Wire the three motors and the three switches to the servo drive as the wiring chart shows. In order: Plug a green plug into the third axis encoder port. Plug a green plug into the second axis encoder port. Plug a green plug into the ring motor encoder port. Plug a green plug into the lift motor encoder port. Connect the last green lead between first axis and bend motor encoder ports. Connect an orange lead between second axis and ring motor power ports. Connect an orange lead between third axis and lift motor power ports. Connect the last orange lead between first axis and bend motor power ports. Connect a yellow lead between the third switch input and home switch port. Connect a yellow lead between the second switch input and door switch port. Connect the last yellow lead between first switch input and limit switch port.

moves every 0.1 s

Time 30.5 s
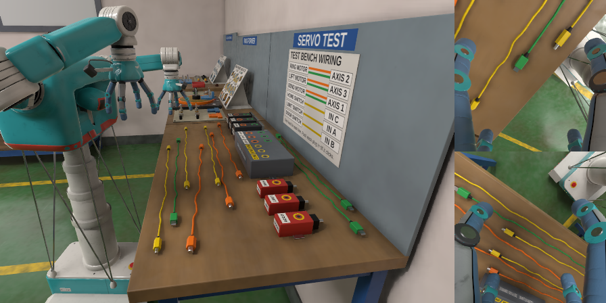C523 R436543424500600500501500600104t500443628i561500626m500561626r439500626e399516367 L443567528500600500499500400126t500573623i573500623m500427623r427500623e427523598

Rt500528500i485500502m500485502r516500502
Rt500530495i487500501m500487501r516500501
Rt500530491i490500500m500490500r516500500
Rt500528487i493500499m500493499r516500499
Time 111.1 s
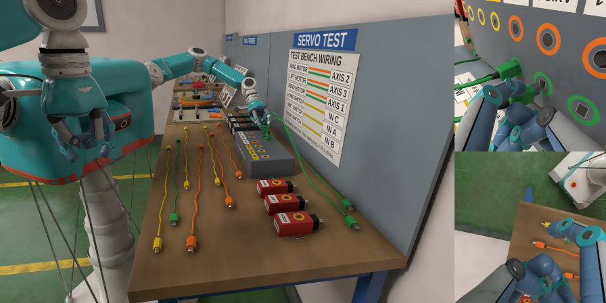C523 R447542342500600500537500593000t500526578i532500623m500532623r515500592e392516303 L538583509525566430422557526000t500474579i516500625m500479627r515500592e464520574

hold
L499499500499500500500
L499499500499500501500
L500499501499499502500
L500500501499499502500
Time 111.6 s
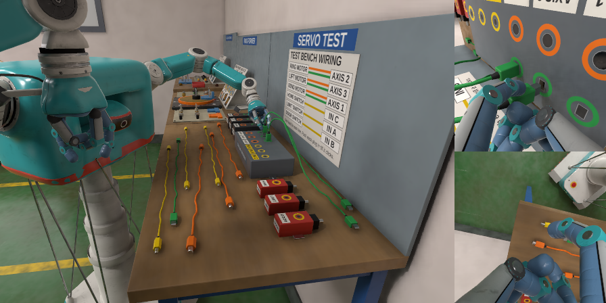C523 R447542342500600500537500593000t500526579i532500623m500532623r515500592e392516303 L538583509525566429421556525000t500474579i516500625m500479627r515500593e464520574

L499500500499499502500
L499500500499500502500
L500500500499500502500
L500500500499499502500
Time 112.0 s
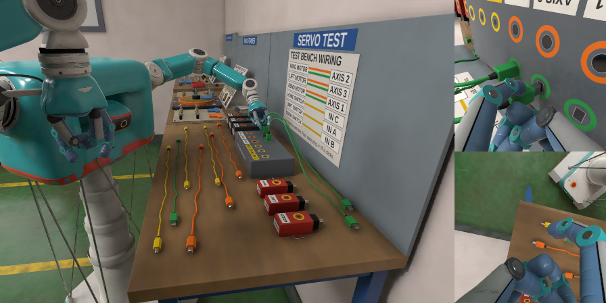C523 R447542342500600500537500593000t500526578i532500623m500532623r515500592e392516303 L538584509523566428420554524000t500474579i516500625m500479627r515500592e465521574

hold
hold
hold
hold
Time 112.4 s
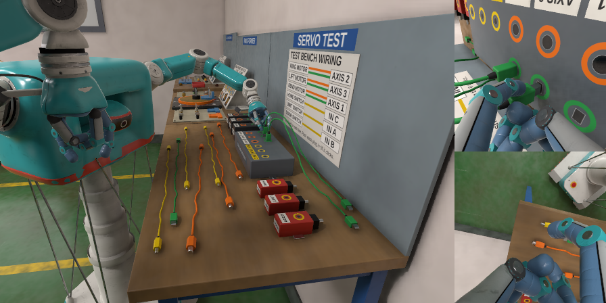C523 R447542342500600500537500593000t500526578i532500623m500532623r515500592e392516303 L538585509523566428419554523000t500474579i516500625m500479627r515500593e465522574

hold
hold
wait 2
L500499500
hold
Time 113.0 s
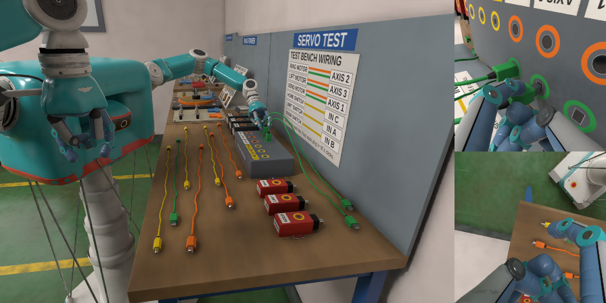C523 R447542342500600500537500593000t500526578i532500623m500532623r515500592e392516303 L538585509523566428419554523000t500474579i516500625m500479627r515500592e465522574

L500500500
hold
hold
L499500500
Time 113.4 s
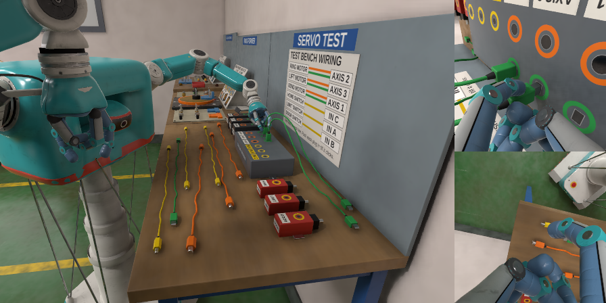C523 R447542342500600500537500593000t500526578i532500623m500532623r515500592e392516303 L538585509523566428419554523000t500474579i516500625m500479627r515500593e465522574

hold
L500500500
L500500500
L500500500
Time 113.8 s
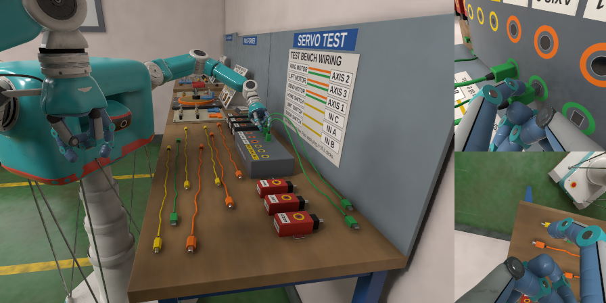C523 R447542342500600500537500593000t500526579i532500623m500532623r515500592e392516303 L538586509523565428419554523000t500474579i516500625m500479627r515500593e465522574

L500500500
L500499500
hold
hold
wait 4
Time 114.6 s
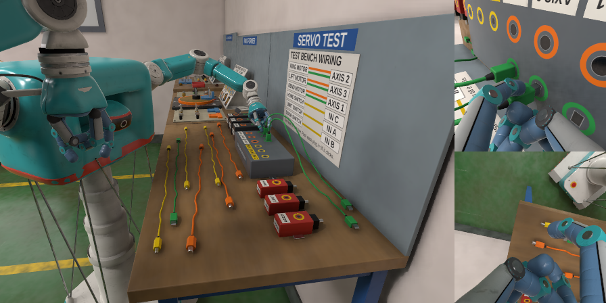C523 R447542342500600500537500593000t500526579i532500623m500532623r515500592e392516303 L538586509523565428419554523000t500474579i516500625m500479627r515500593e465522574

L499499500
hold
L499500501
hold
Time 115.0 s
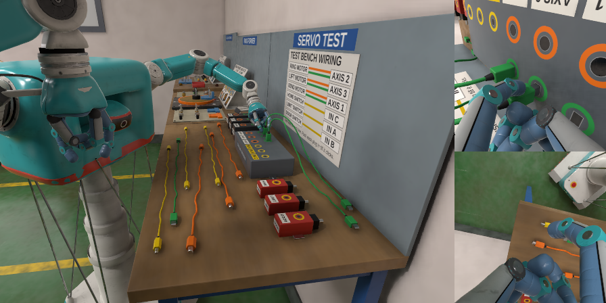C523 R447542342500600500537500593000t500526578i532500623m500532623r515500592e392516303 L538586509523565428419554523000t500474579i516500625m500479627r515500592e465522574

L500501500
L500501500
hold
L499501501
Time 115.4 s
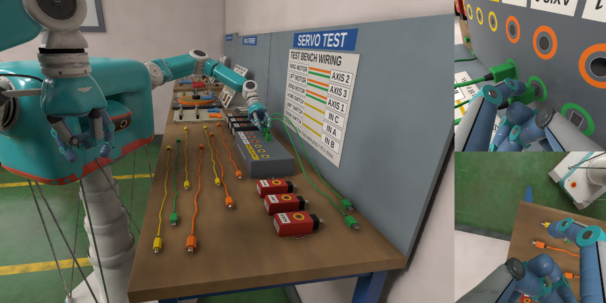C523 R447542342500600500537500593000t500526579i532500623m500532623r515500592e392516303 L538586509523565428419554523000t500474579i516500625m500479627r515500593e465523574

L500502501
L500502500
L500502500
hold
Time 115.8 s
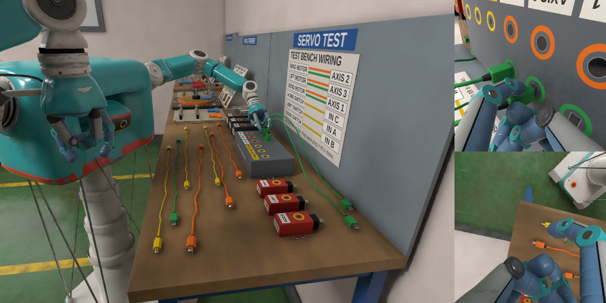C523 R447542342500600500537500593000t500526579i532500623m500532623r515500592e392516303 L538587509523565428419554523000t500474579i516500626m500479627r515500593e465523574

L499502500
hold
L500503500
hold
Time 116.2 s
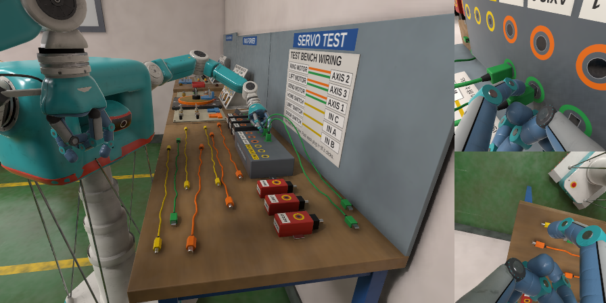C523 R447542342500600500537500593000t500526578i532500623m500532623r515500592e392516303 L538587509523565428419554523000t500474579i516500625m500479627r515500592e465523574

L500503500
L500504500
hold
L500504500
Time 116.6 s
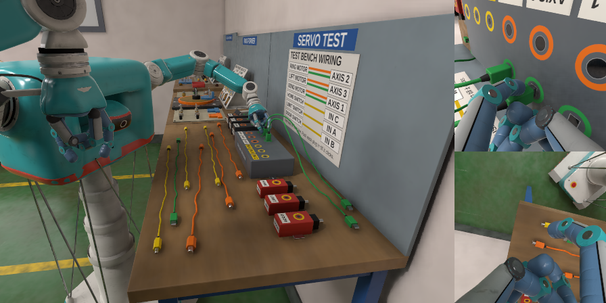C523 R447542342500600500537500593000t500526579i532500623m500532623r515500592e392516303 L538587509523565428419554523000t500474579i516500626m500479627r515500593e465523574

L499504501
L499505501
hold
L500502500
L500503500
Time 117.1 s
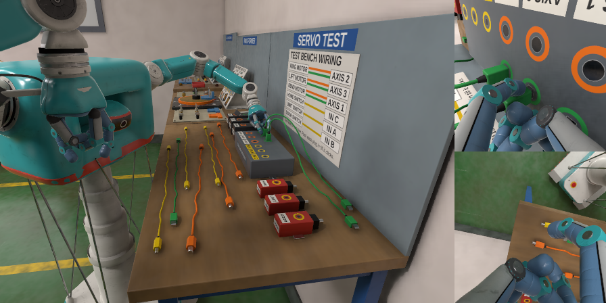C523 R447542342500600500537500593000t500526578i532500623m500532623r515500592e392516303 L538588509523565428419554523000t500474579i516500625m500479627r515500592e465524574

L500504500
hold
hold
Li495500498m500506498
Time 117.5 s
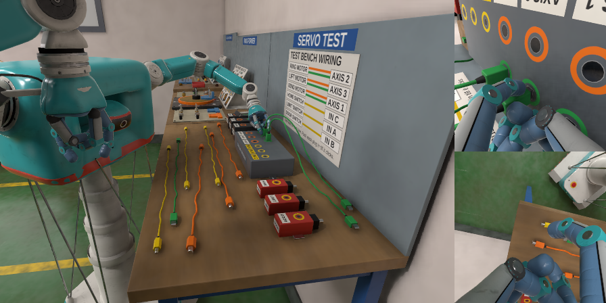C523 R447542342500600500537500593000t500526579i532500623m500532623r515500592e392516303 L538589509523565428419554523000t500474579i516500625m500479627r515500593e465524574

Li506500500m500496500
Lm500495500
Li506500499m500495499
Li506500499m500498500
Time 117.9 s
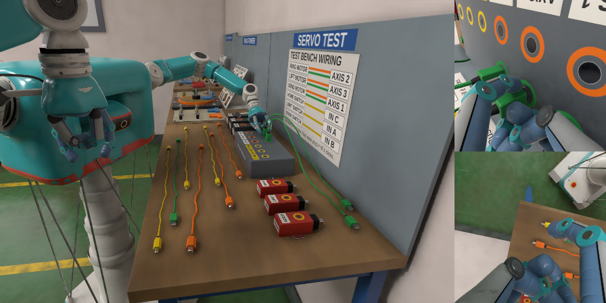C523 R447542342500600500537500593000t500526579i532500623m500532623r515500592e392516303 L538590509523565428419554523000t500474579i522500625m500475627r515500592e466525574

Li506500500m500500499
Li504500500m500501499
Li502500499m500499498r503500492
hold
Lm500498498
hold
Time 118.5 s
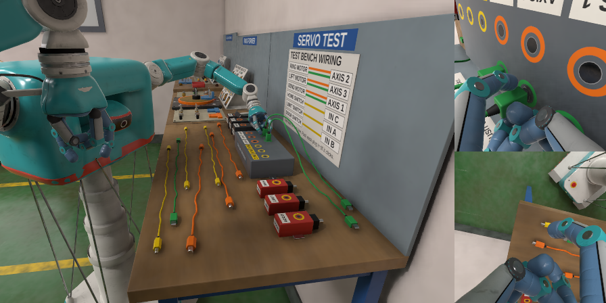C523 R447542342500600500537500593000t500526579i532500623m500532623r515500592e392516303 L538590509523566428419554523000t500474579i526500624m500474624r515500593e466525574

hold
L499495500
L499492500
L499489500
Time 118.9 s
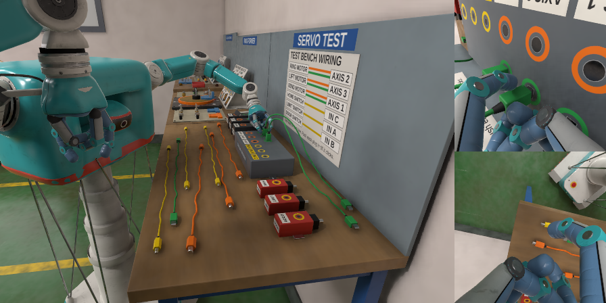C523 R447542342500600500537500593000t500526579i532500623m500532623r515500592e392516303 L538588509523566428419554523000t500474579i526500624m500473624r515500592e465524574

L499487499
L499485498
L500486498
L500489499
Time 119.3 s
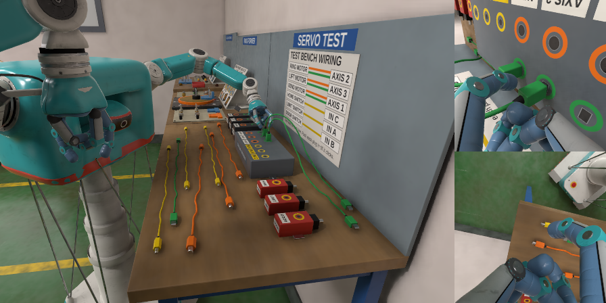C523 R447542342500600500537500593000t500526578i532500623m500532623r515500592e392516303 L538583508523566428419554523000t500474578i526500624m500473624r515500592e464521574

L500493499
hold
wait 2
Li494500501m500506501
hold
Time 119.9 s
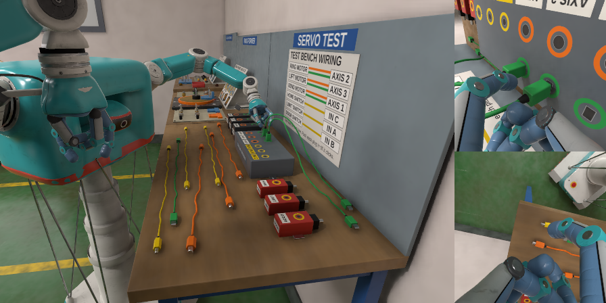C523 R447542342500600500537500593000t500526579i532500623m500532623r515500592e392516303 L538582508523566428419554523000t500474579i526500624m500474624r515500592e464521574

Li493500501m500507501
Li491500499m500509499
Li490500498m500510498
Li490500497m500510497
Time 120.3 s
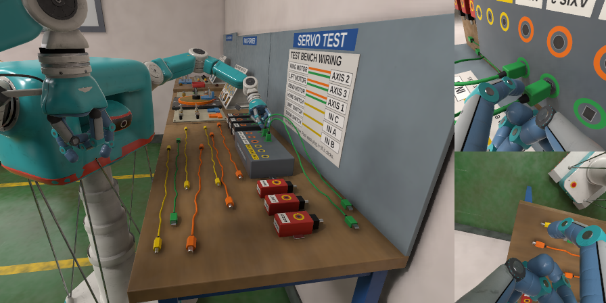C523 R447542342500600500537500593000t500526578i532500623m500532623r515500592e392516303 L538582508523566428419554523000t500474578i516500624m500483624r515500592e464521574

Li490500497m500510497
Li490500497m500510497
Li490500496m500510497
Li490500495m500511496
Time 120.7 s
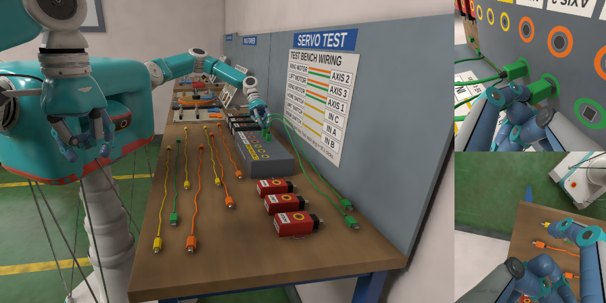C523 R447543342500600500537500593000t500526579i532500623m500532623r515500592e392516303 L538582508523565428419554523000t500475579i509500623m500487624r515500593e464521574

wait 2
Li491500496
hold
L499500500
L499501500
L500502500
hold
L500503501
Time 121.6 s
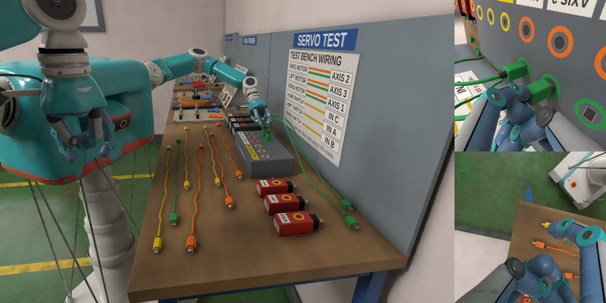C523 R447542342500600500537500593000t500526579i532500623m500532623r515500592e392516303 L538582507523565428419554523000t500475579i509500623m500487624r515500593e464521574

L500504501
hold
L500505501
L500506501
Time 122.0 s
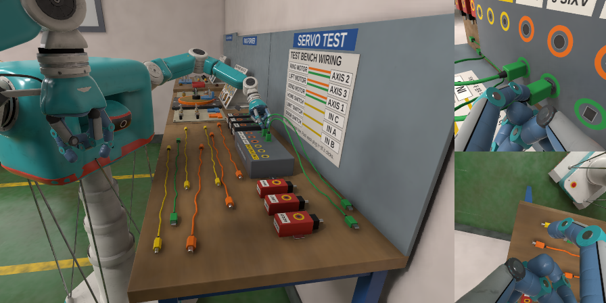C523 R447542342500600500537500593000t500526578i532500623m500532623r515500592e392516303 L539582507523565428419554523000t500475579i510500623m500486624r515500592e465521574

L499506501
L499506501i490500495
L499507501
hold
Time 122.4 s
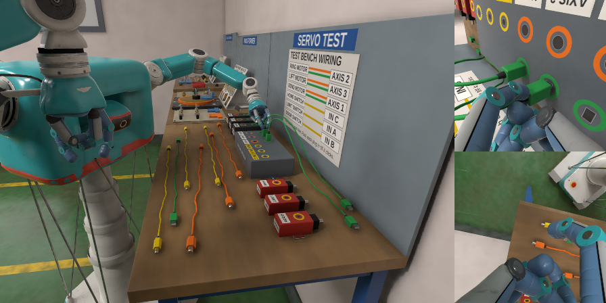C523 R447542342500600500537500593000t500526579i532500623m500532623r515500592e392516303 L538583508523565427419554523000t500475579i511500624m500486624r515500593e465521574

L499507501
L500506501
L500506501
L500506501
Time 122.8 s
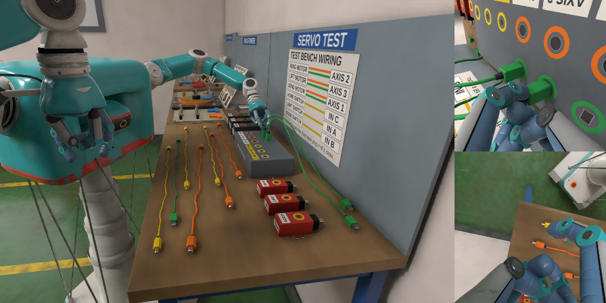C523 R447542342500600500537500593000t500526579i532500623m500532623r515500592e392516303 L538583508523565427419554523000t500475579i511500624m500486624r515500593e465522574

L500507501
hold
L501500500500500500500
L500499501
L500500501501500500500
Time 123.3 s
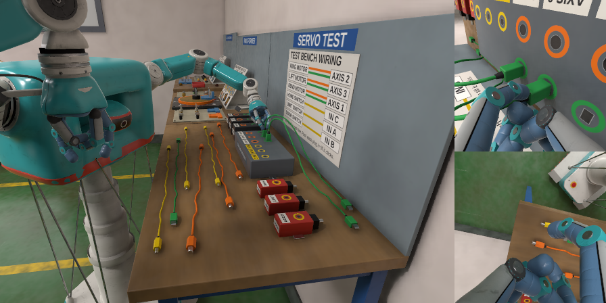C523 R447543342500600500537500593000t500526578i532500623m500532623r515500592e392516303 L539583508523564427419554522000t500475579i511500624m500487624r515500593e465522574

hold
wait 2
Li499500499m500501499
L499500501i506500500m500494500
Lm500494500
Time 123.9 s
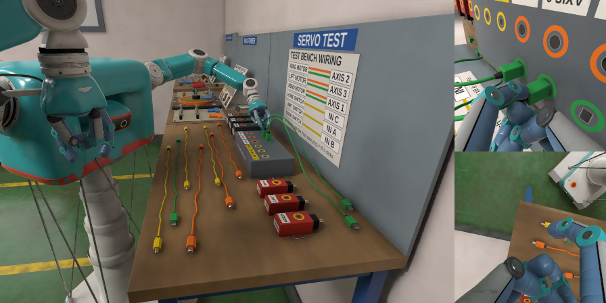C523 R447542342500600500537500593000t500526579i532500623m500532623r515500592e392516303 L539583508523565428419554523000t500474579i512500623m500485624r515500593e465522574

Li506500499m500494499
Li506500500m500493500
Li507500500m500494500
Li508500501
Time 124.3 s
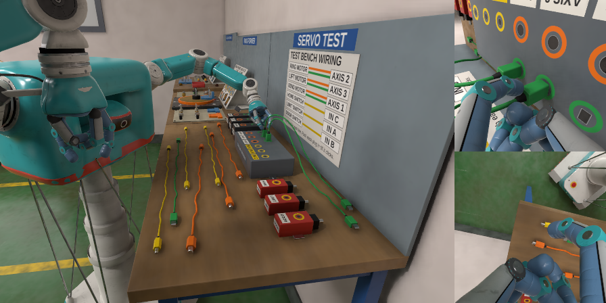C523 R447542342500600500537500593000t500526578i532500623m500532623r515500592e392516303 L538583508523565428419554523000t500474579i519500623m500477624r515500592e465522574

Li506500500
hold
hold
hold
L499496502
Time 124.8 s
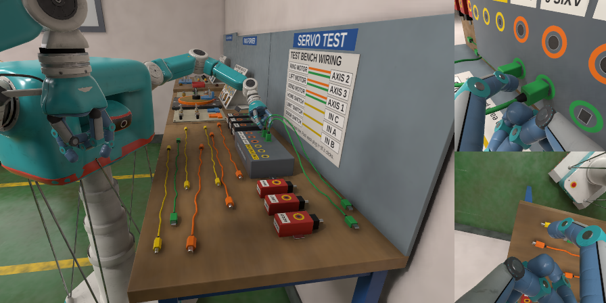C523 R447542342500600500537500593000t500526579i532500623m500532623r515500592e392516303 L538583508523565428419554523000t500474579i525500623m500475624r515500593e465522574

L498492505
L496487510
L494483515501501500500
L491480517505503499500
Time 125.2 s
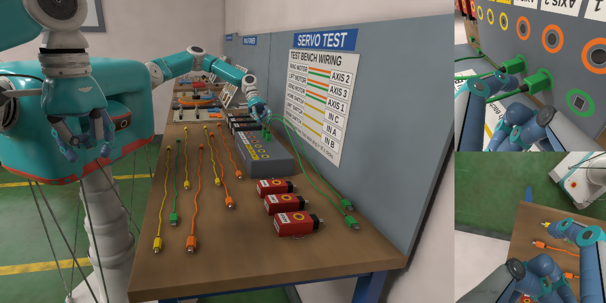C523 R447542342500600500537500593000t500526578i532500623m500532623r515500592e392516303 L537579512523566428419554524000t500474579i525500623m500475624r515500592e462517575

L489478515508506497500
R499499500 L489479511510507496500
L491482508512508496500
L492483506512509496500
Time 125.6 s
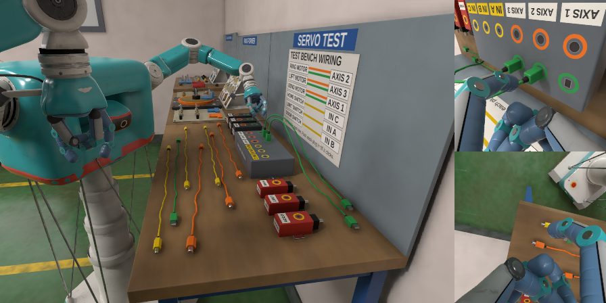C523 R447543342500600500537500593000t500526579i532500623m500532623r515500592e392516303 L533571517520575437425553540000t500474579i525500623m500475624r515500593e457509575

L492483506512509496500
L491484507512509496500
L490484506512508496500
L491484506512508496500
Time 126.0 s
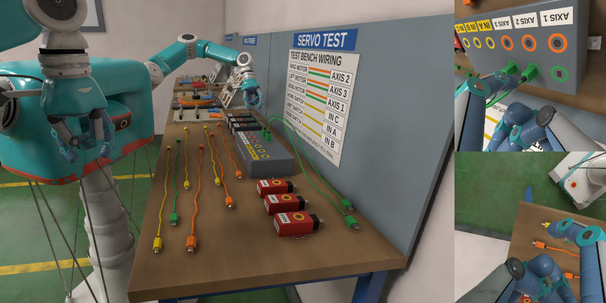C523 R447543342500600500537500593000t500526578i532500623m500532623r515500592e392516303 L529565520517584449435548558000t500474579i525500623m500475624r515500592e454505575

L492484505512509495500
L493486502512509495500
L494488497512509496500
L498492492512509496500
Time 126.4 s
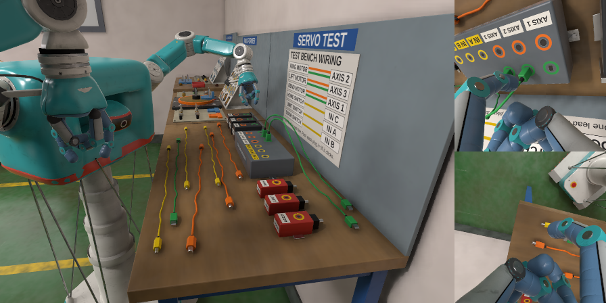C523 R447543342500600500537500593000t500526578i532500623m500532623r515500592e392516303 L526559521517591463447540575000t500474578i525500623m500475624r515500593e453503575

L501495487512508496500
L502497485512508496500
L502497483512509496500
L503496482512509495500
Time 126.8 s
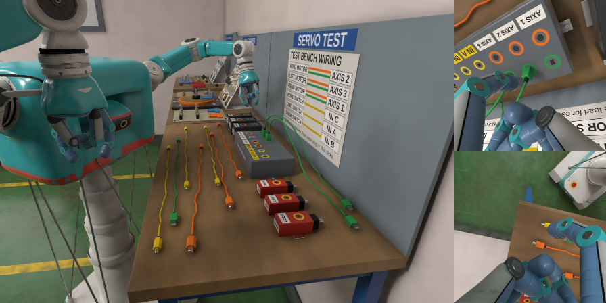C523 R447543342500600500537500593000t500526579i532500623m500532623r515500592e392516303 L527559515518596478460528587000t500474579i525500623m500475624r515500592e461510573

L504496483512508495500
L503497483512508496500
L503497482512508496500
L503497482512509495500
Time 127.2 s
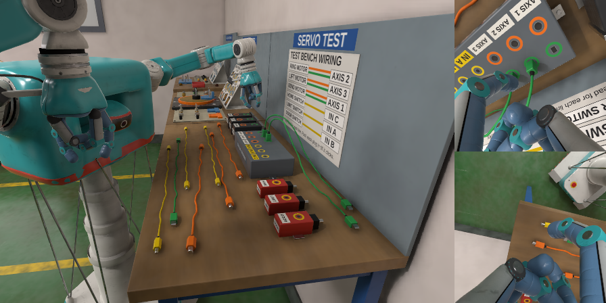C523 R447543342500600500537500593000t500526578i532500623m500532623r515500592e392516303 L529558508523597493473513595000t500474579i525500623m500475624r515500592e473518568

L502498482512509495500
L502498482512508496500
L502498482512508496500
L502498483512509495500
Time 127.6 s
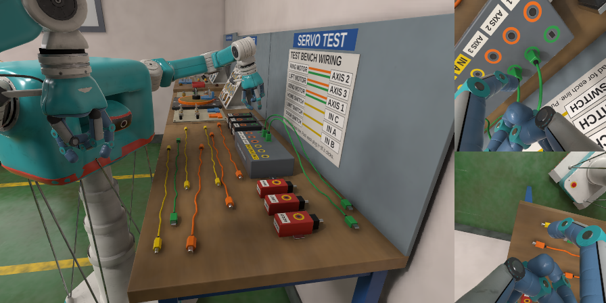C523 R447543342500600500537500593000t500526579i532500623m500532623r515500592e392516303 L531557500529595508486496599000t500474579i525500623m500475624r515500593e483523559

L501498483512509495500
L501497483512508496500e516496478
L502497483512508496500e513490480
L502497483512509495500e512490479
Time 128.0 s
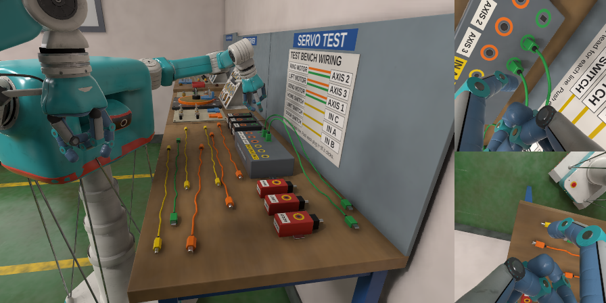C523 R447543342500600500537500593000t500526578i532500623m500532623r515500592e392516303 L532557493538590521498478598000t500474579i525500623m500475624r515500592e490521550

L502498484512509496500e511492480
L502498485510508496500e509489481
L501499487509506497500e507489484
L500498491506504498500
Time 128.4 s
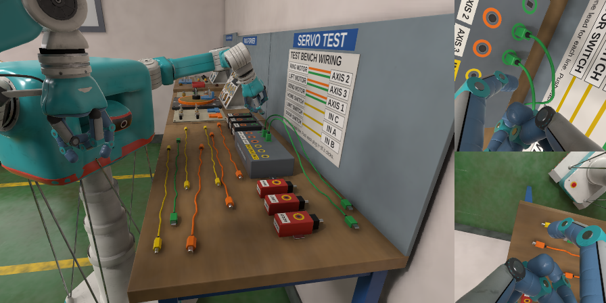C523 R447543342500600500537500593000t500526578i532500623m500532623r515500592e392516303 L533557486546584530508462592000t500474578i525500623m500475624r515500593e494517541

L499498495504503498500e502494493
L499498498
hold
hold
